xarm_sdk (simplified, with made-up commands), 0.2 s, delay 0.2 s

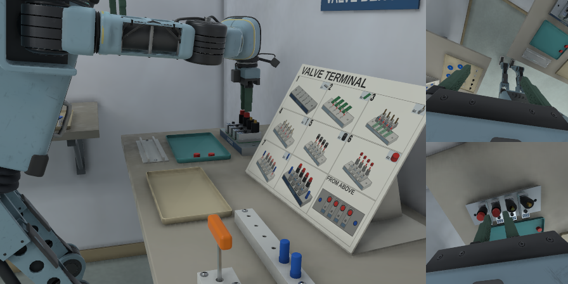R 618 -69 113, 0 0 -100, -22 -98 0, 27. L 331 279 390, 0 0 -100, 0 -100 0, 110. Base. Camera -52 -1196 381, 42 86 -28, 90 -44 -1
right.set_servo_cartesian([617.5, -68.9, 112.8, 180.0, 0.1, -12.8])
right.set_gripper_position(208)
left.set_servo_cartesian([330.5, 279.1, 390.4, 180.0, 0.1, 0.0])
left.set_gripper_position(850)
base.move(0.0, 0.0, 0.0)

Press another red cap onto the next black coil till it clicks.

right.set_servo_cartesian([549.4, -95.9, 131.5, 180.0, -0.1, -37.1])
right.set_gripper_position(239)
left.set_servo_cartesian([330.0, 279.0, 390.7, 180.0, 0.0, 0.0])
